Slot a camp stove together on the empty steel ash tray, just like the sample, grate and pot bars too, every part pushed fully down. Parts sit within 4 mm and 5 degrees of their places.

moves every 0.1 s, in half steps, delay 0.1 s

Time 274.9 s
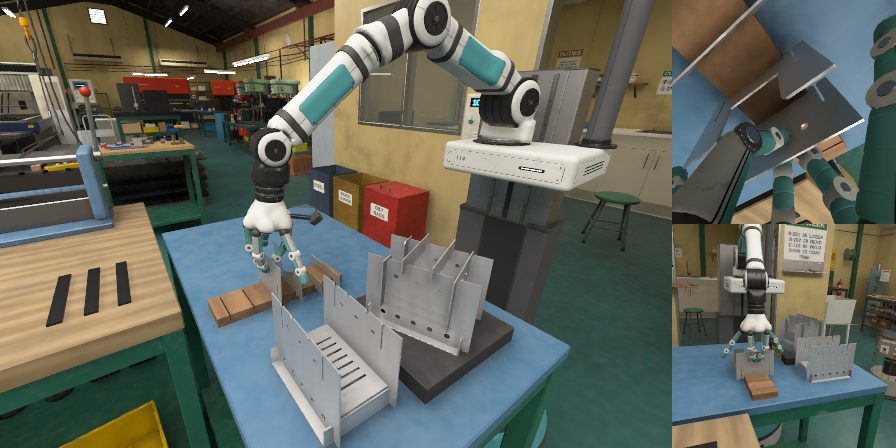C522 R461584404491599494417489445000t500493646i602467638m506506647r494506648l398467639e543462443

Ri494502504l503501502
Ri493502504l505501503
hold
hold
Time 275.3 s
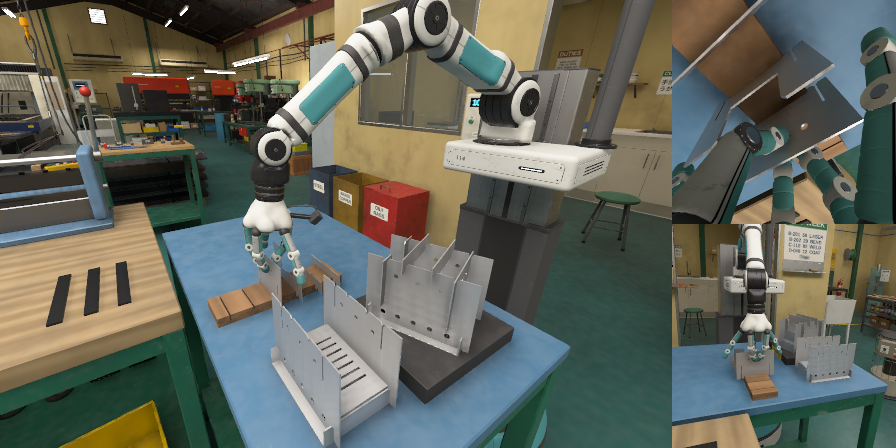C522 R461583404491599494417489445000t500493646i594469643m506506647r494506648l404468642e543462443

R500484503t500514491i496501502m489487489r511486489l502501501
R499470502500498500500t500515490i496501502m488486489r512485488
R500458500500492500500l501501501
R505448497500484500500i498501501l502501501
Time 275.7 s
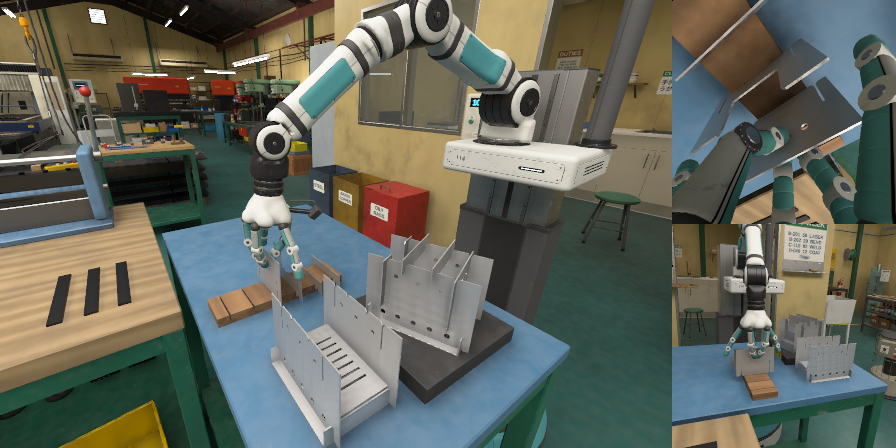C522 R461578404491599494419489443000t500494645i590470645m506506647r494506647l406469643e544460444

R509438489500476500500
R514432481500470500500l501500500
R522432469500466500500l501500500
R530434460500464500500
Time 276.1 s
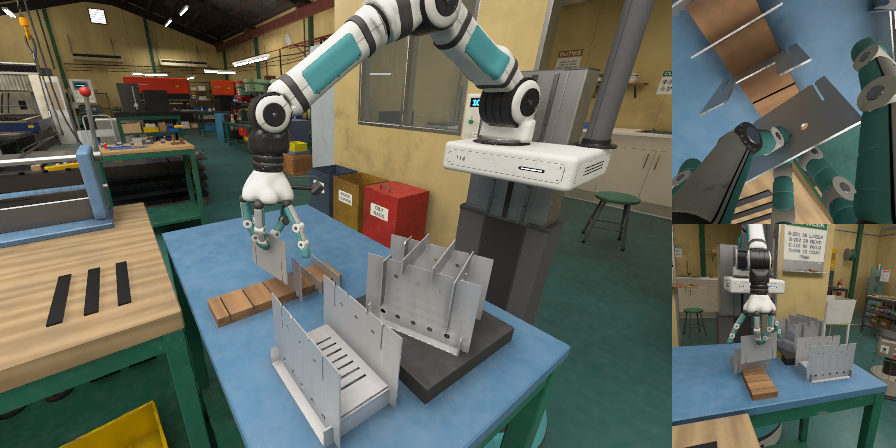C522 R464565400492599492433489427000t500494645i590471645m506506647r494506647l408470644e549452444

R534438452500464500500l502501501
R536442449500464500500
R538448445498464499500
R537456442498464499500
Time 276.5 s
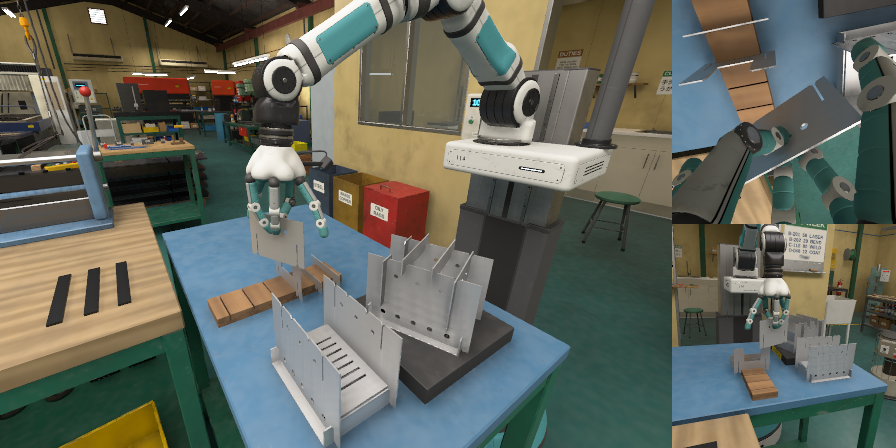C522 R472553388495599490456489411000t500494646i590471645m506506647r494506647l410471645e555447441

R537460439500464500500
R540464439500464500500
R541468438500464500500
R540472434500464500500
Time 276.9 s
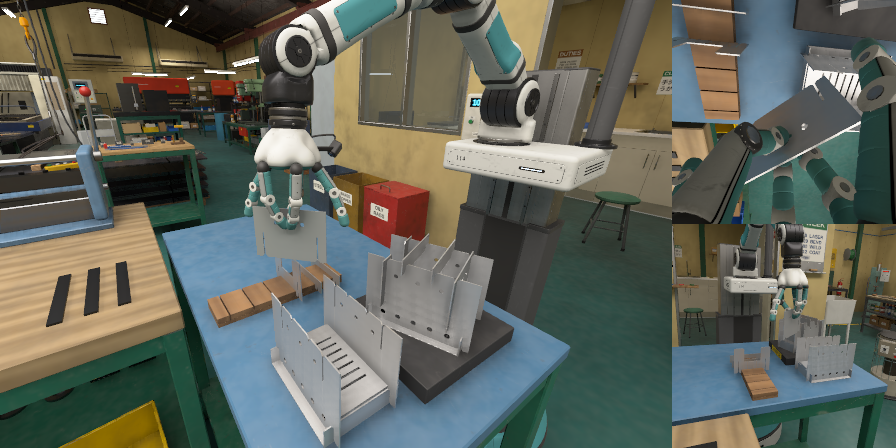C522 R481545374498599489482489402000t500494646i590471645m506506647r494506647l410471645e559445436

R541476432500466500500
R542478433498464499500
R541482435498464499500
R540488434500464500500
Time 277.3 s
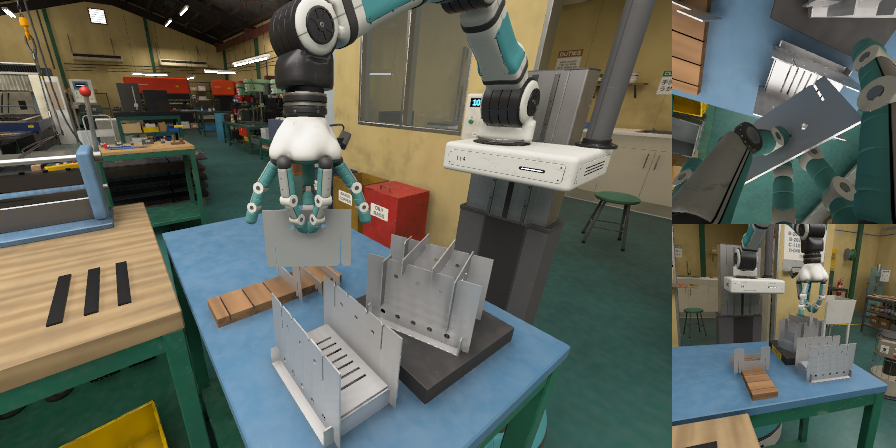C522 R490541359501599489509489401000t500494646i590471645m506506647r494506647l410471645e562447430

R541494432500464500500
R541498432498464499500
R541504435498466499500
R539512441500466500500
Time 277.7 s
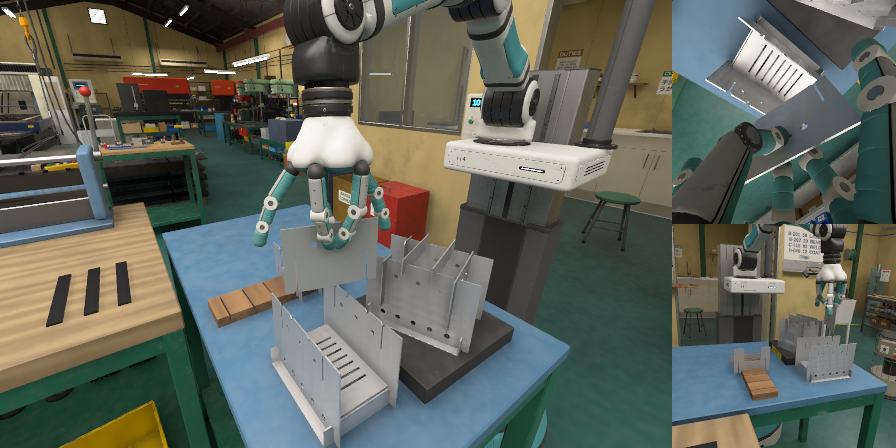C522 R499541343504599490535489407000t500494646i590471645m506506647r494506647l410471645e564453422

R532522451499470502500
R520528465497474500500
R510526482498480499500
R503522497500488500500
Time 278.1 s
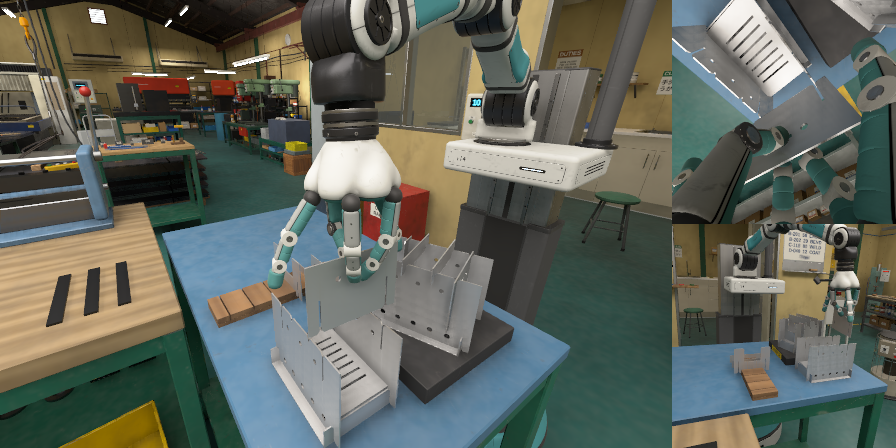C522 R504547335506599491553489416000t500494646i590471645m506506647r494506647l410471645e564460416

R500510503499494502500
hold
hold
hold
